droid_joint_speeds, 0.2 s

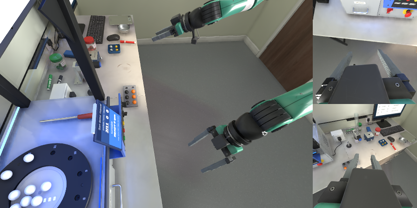R joints -3 -22 102 -50 -49 69, 286 -324 378, 60 -54 -59, -67 -74 0, 38. L joints 0 -6 78 0 -43 0, 329 199 264, 48 0 -88, 0 -100 0, 80. Torso joints 613. Base. Camera 538 253 760, -25 -50 -83, -93 36 7

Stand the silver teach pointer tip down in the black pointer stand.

[0.00, -0.01, 0.00, 0.00, 0.00, 0.00, 0.53, 0.00, -0.01, 0.01, 0.00, 0.00, 0.00, 0.00, 0.000, 0.025, -0.073, 0.54]
